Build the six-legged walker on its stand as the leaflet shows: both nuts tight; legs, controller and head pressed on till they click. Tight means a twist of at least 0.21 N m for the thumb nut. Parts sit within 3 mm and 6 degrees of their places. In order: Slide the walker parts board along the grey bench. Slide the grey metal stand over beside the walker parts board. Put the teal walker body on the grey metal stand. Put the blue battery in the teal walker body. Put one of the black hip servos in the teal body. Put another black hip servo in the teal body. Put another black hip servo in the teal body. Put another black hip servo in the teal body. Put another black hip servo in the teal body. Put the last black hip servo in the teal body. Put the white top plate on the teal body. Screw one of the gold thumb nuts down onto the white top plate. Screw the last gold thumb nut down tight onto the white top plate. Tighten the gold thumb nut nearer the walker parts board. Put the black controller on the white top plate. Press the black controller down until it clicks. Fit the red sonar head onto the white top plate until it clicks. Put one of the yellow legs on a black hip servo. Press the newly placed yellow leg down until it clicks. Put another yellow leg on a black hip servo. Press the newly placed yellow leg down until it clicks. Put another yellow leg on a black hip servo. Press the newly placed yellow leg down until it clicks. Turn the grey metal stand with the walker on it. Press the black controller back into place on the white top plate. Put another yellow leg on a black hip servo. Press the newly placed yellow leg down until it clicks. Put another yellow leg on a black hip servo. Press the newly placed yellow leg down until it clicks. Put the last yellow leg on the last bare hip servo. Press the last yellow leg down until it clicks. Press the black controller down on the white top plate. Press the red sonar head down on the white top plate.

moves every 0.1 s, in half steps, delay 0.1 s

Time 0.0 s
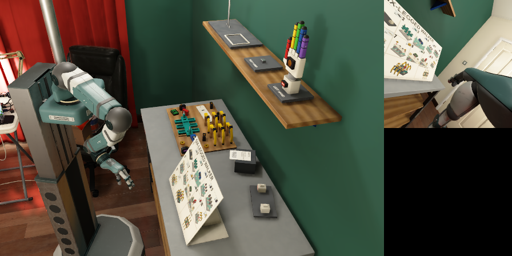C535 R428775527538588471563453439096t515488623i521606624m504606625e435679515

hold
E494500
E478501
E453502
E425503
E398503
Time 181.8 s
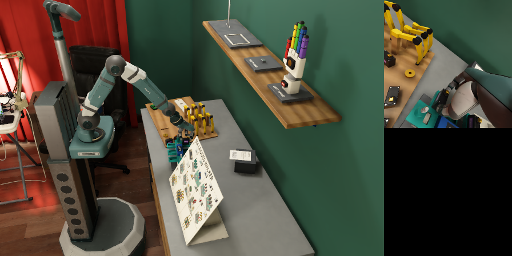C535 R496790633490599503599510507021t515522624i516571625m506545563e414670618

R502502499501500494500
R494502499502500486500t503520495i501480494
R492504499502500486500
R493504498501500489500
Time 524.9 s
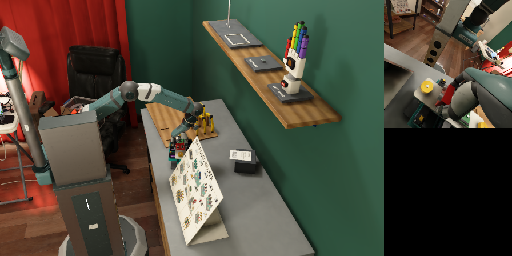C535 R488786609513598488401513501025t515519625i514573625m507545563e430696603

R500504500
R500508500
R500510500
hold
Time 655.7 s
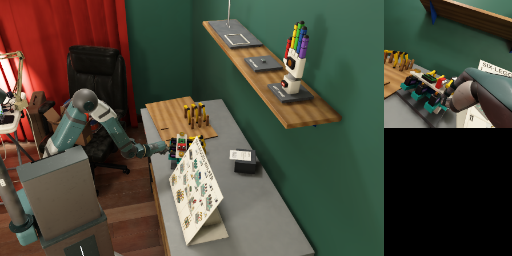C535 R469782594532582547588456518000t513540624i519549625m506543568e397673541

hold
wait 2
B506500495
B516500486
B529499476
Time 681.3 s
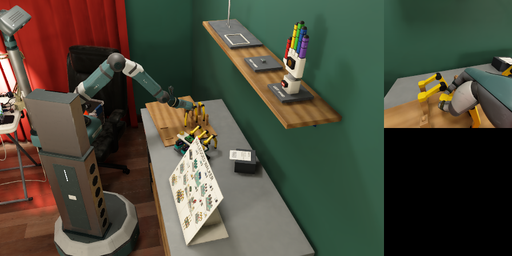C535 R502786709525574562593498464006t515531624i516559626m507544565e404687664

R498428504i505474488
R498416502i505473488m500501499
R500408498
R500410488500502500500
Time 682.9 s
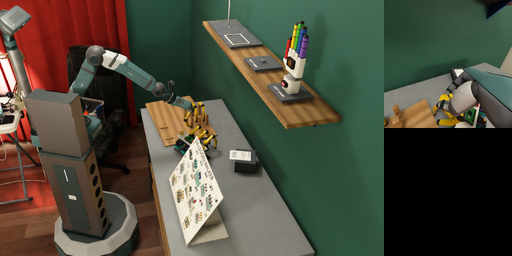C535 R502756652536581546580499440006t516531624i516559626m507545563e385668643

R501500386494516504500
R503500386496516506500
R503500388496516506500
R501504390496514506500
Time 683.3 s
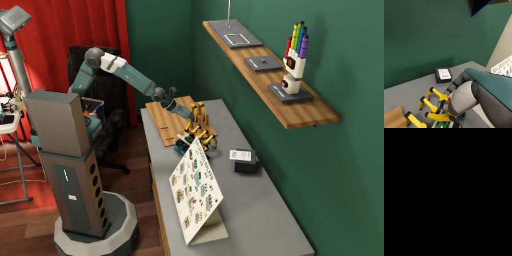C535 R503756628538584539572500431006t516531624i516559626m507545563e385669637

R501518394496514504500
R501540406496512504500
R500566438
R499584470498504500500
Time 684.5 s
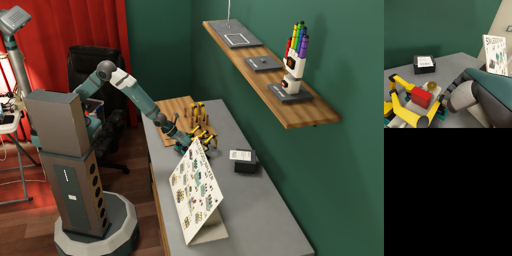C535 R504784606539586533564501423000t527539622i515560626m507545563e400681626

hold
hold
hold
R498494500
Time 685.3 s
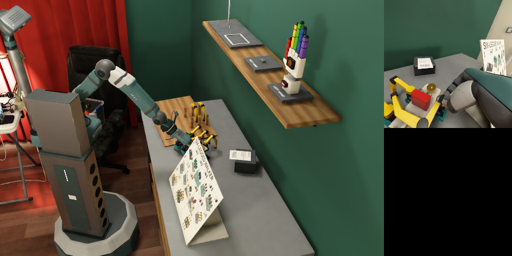C535 R503780606539586533565500424000t526538623i516558625m507545563e398679626

R500460500
R500458500t497523489i504479491
R500460502t496516493i502487495m500500499
R502462502t496510496i501491497
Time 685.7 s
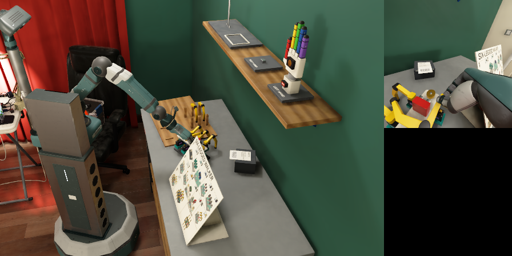C535 R503772606539586533565500424000t525537623i516558625m507545563e395676627

R500468502t496512495
R500480500
hold
R500500502
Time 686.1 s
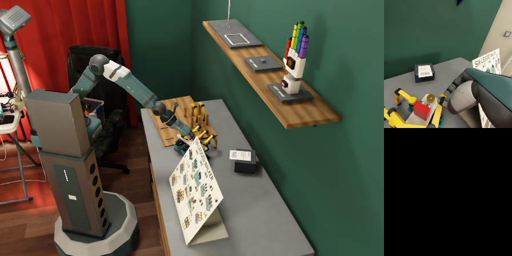C535 R503767606539586533565500424001t521537623i516559626m507545562e392674628

hold
R500500502
hold
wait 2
R500480500
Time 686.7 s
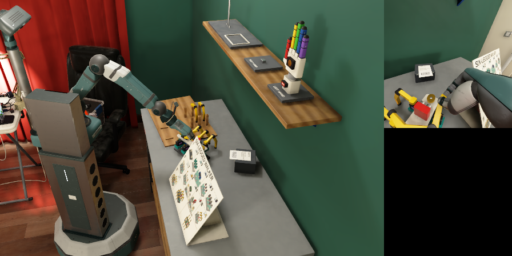C535 R503767606539586533565500424001t521537623i516559626m507545562e392674628

R500458502
R500442506498498502500
R500442512496494502500t501512496
R499458524490486502500
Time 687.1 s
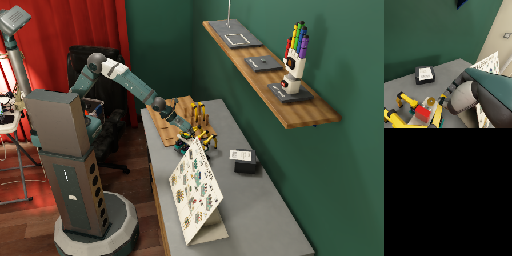C535 R503759606538586533565500424001t521537623i516559626m507545562e389672629

R497482536486480502500
R497494542484478502500t500513496i501488497
R497500544484478502500
R499500546484476502500
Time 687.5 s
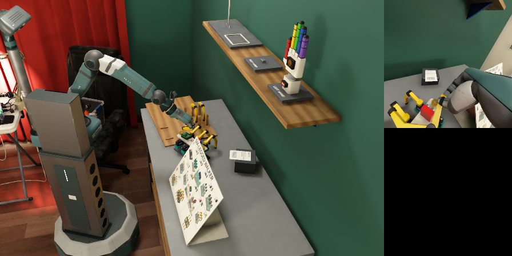C535 R503754613533590529574494433001t522537623i516559626m507545562e385669632

R499498544484476502500
R497498544484478500500
R497500544484478500500
R497500546484476500500
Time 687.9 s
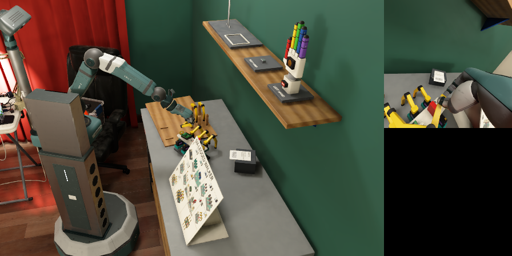C535 R502754621528593523585487448001t522537624i515559626m507545562e384668635

R497500546484478502500
R497498546484478500500
R497498546484478500500
R497500544484478500500
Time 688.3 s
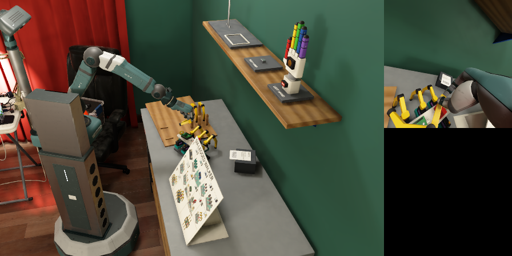C535 R501754630525596516592482465001t522537624i515559626m507545562e383668637

R497500544484478500500
R497500544484476500500
R495500546484476498500
R495500546484478498500
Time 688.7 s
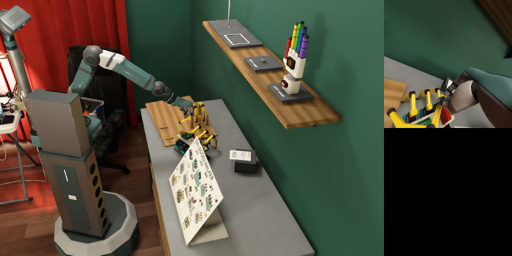C535 R500754639523597508596478484001t522537624i515559626m507545562e383667640

R495500544484478498500
R495498544484478498500
R495498544484478498500
R495500546484478498500
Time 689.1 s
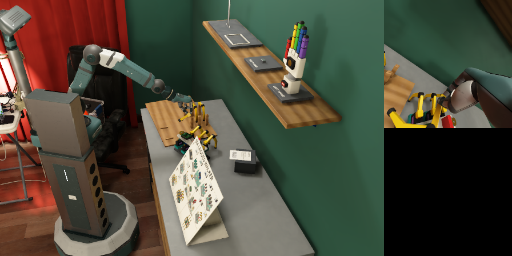C535 R499754648524597499597476503001t522537624i515559626m507545562e382667642

R497500546484476498500
R497500544484476498500
R495500544484478496500
R493500544484478496500
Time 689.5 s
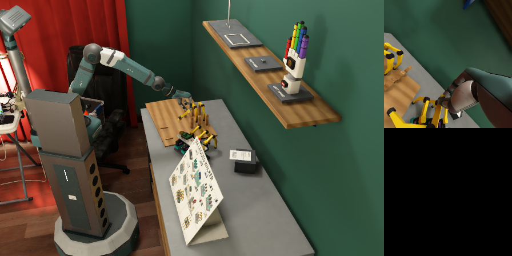C535 R498754656527596491594475522001t522537624i515559626m507545562e381667645

R493500544484478496500
R495500546484478496500
R495502544484478496500
R495502544484478496500
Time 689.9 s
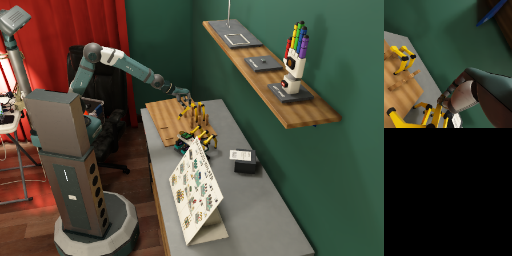C535 R497754665532593484588476540001t522537624i515559626m507545562e381666647

R495500540484478496500
R495500528490486498500
hold
hold
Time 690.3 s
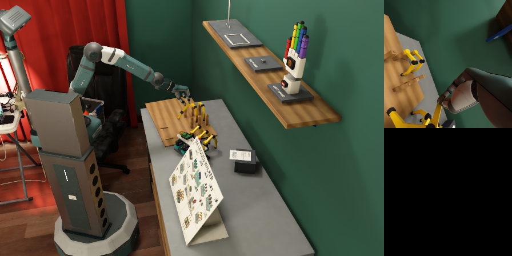C535 R497754672538590479581479554001t522537624i515559626m507545562e381667649

hold
R498500518494490496500
R495500534486482494500
R495500542482478494500
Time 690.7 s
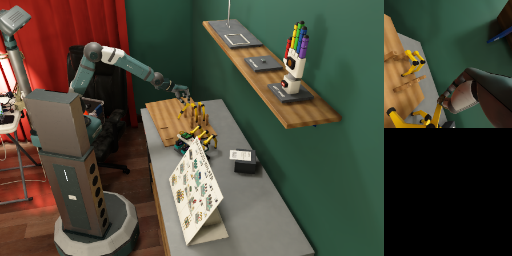C535 R496754674539590479579479557001t522537624i515559626m507545562e381667650

R495500544484478494500
R493500544484478494500
R493502544484478494500
R493502544484478492500
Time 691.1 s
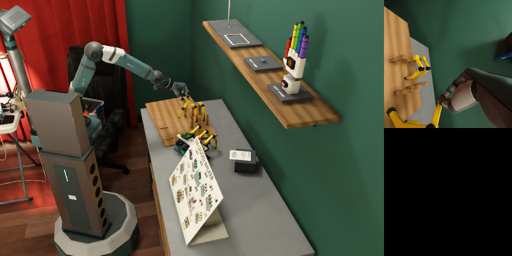C535 R496754683547584475568483571001t522537623i515559626m507545562e381667652

R493502542484478492500
R493502542484478492500
R493502544484478492500
R493502544484478492500
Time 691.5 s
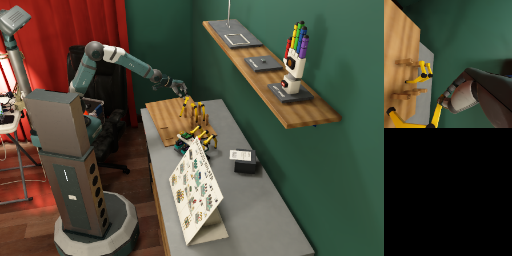C535 R495754691557578473555489583001t522537623i515559626m507545562e381667655

R493500544484478492500
R493500544484480492500
R493502542484480492500
R493502542484480490500
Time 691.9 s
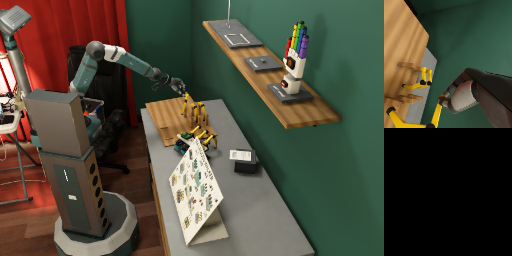C535 R494754701566570473541497591001t522537623i515559626m507545562e381668658

R493502544484478490500
R493502544484478490500
R495500544484480490500
R493502544484480488500
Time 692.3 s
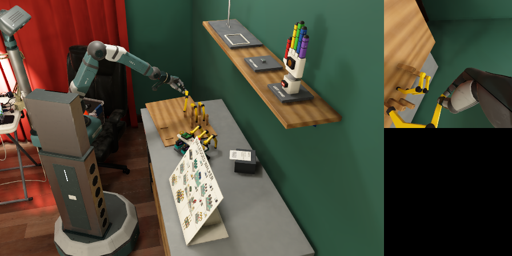C535 R493754710575562475527506596001t522537623i515559626m507545562e382669661

R493506542484480488500
R493520542484480490500
R493536538486482490500
R495550524492488494500
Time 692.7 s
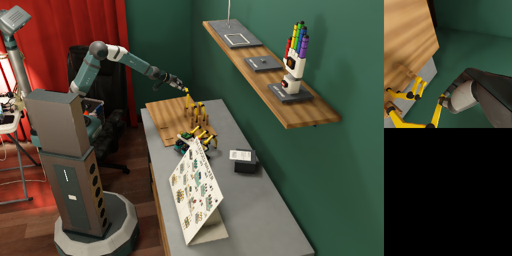C535 R492756719583552480514516598001t522537623i515559626m507545562e383671664

R498556510
R498558502500498500500
R498556502
R500556502
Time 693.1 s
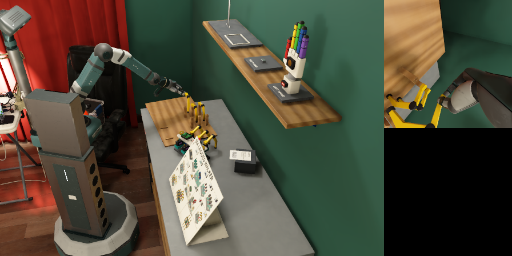C535 R491767722585549482509520598001t522537623i515559626m507545562e388675669

R500554500
R500548500
R498538500
R500520500
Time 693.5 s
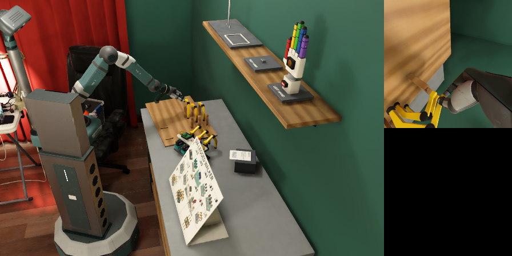C535 R491779722585549482509520598001t522537623i515559626m507545562e393681672

hold
R500500500
hold
hold
R498502498498498498500
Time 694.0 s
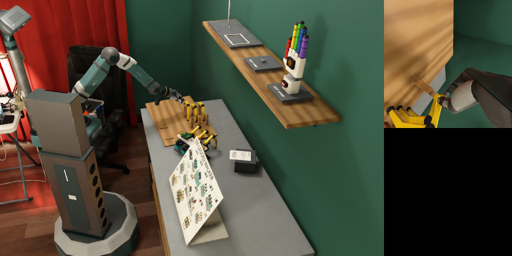C535 R491781722585549482509519598001t522537623i515559626m507545562e395682672

R494506498496496496500
R494506498494496496500
R494508500494496496500
R494508498496496496500
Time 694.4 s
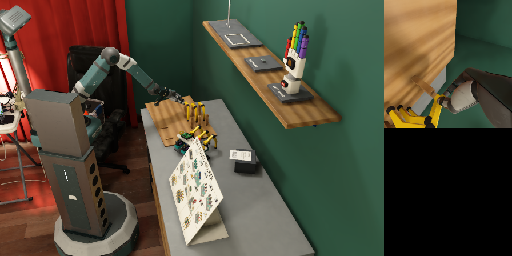C535 R490782722587547483507522597001t522537623i515559626m507545562e395682673

R494508498496496496500
R496512498496496496500
R498516500
R500512500
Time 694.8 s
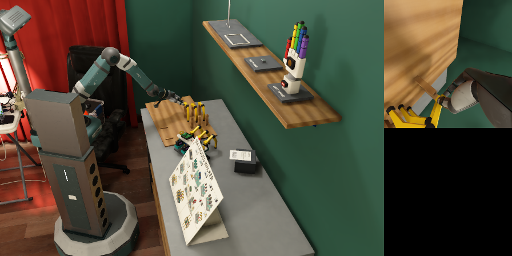C535 R489784721589543484505525597001t522537623i515559626m507545562e395683673

R500504500
hold
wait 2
R500504500
R500508500
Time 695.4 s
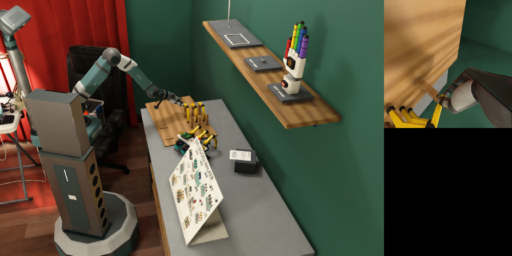C535 R489786721589543484505525597001t522537623i515559626m507545562e396684674

R500510500
R500508500
R500508500
R500508500t495510497i503483494m500500501
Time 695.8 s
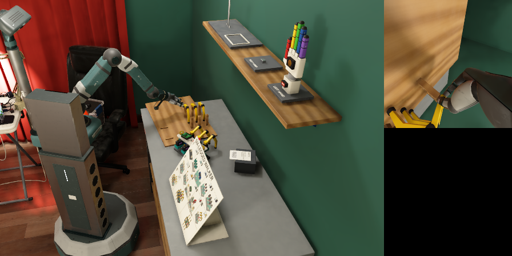C535 R489787721589543484505525597001t522536624i515559626m507545562e397685674

hold
hold
Rt498514495i503484494
Rt499513495i502486494
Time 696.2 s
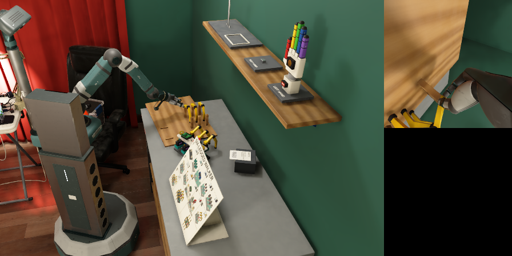C535 R489788722589543484505525597001t519535624i516557626m507545563e397685675

R500500498i502486495
hold
Rt500513495
hold
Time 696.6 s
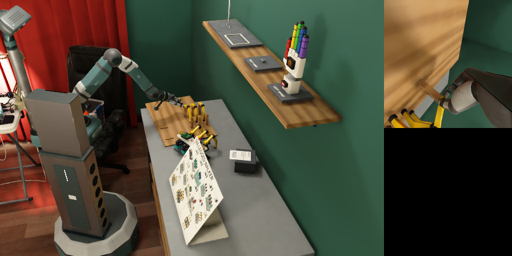C535 R489788722589543484505525597001t519535624i516557626m507545563e397685675

Rt500509497i502489496
Rt500503499i501496499
Rt500499500i500501500
Rt499497500i499503500
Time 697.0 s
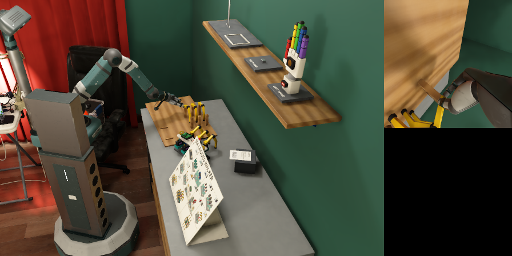C535 R489788722589543484505525597002t520535624i516558626m507545563e397685674

Rt499496500i499504500
hold
Rt500499500i500503500
Rt498500500m500501503
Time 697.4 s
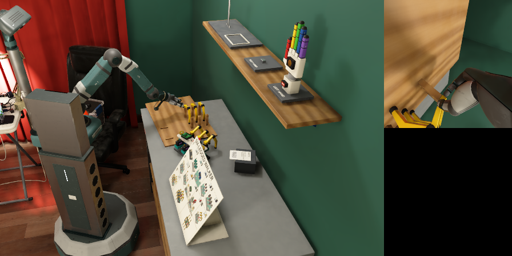C535 R489789721589543484505525597007t519531624i515562626m507545563e397685674

Rt497500500m500498507
Rm499498508
hold
Rm500499503
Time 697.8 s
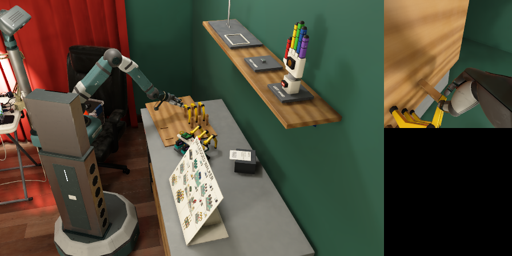C535 R489788721589543484505525597008t517531624i515563626m507544569e397685674

Rm500500502
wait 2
Rt499496500i500503499m500500501
Rm500500501
Rm500500501
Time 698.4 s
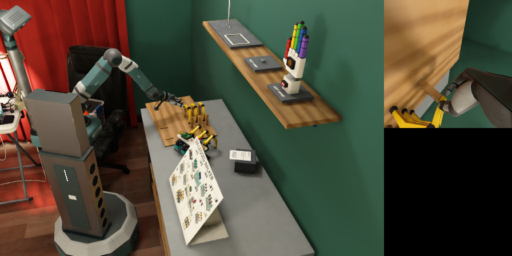C535 R489788721589543484505525597008t516530624i516564626m506543573e397685674

Rm500500501
R492498498
R478496495
R470488493
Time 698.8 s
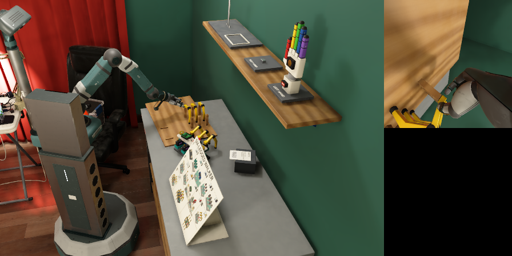C535 R489788721589543484505525597013t515527624i516566625m506543574e397685674

R468472493
R474456493500500502500t500487500i500513500
R480444493500500502500t500486500i500515500
R488444496500500500500
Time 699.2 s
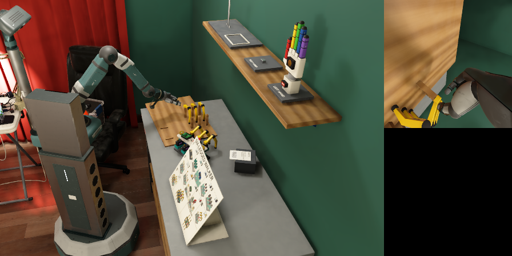C535 R483783720589544485504524597016t515525624i516569625m506543574e391679672

R494454498
R500470498
R500486500
R500496500
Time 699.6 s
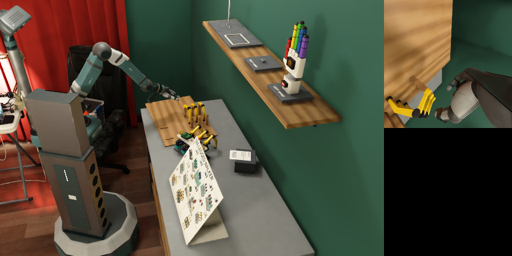C535 R481773719589544485504524597034t515514624i516581625m506543574e386674668

hold
hold
R502500498 B498500501
B490500504
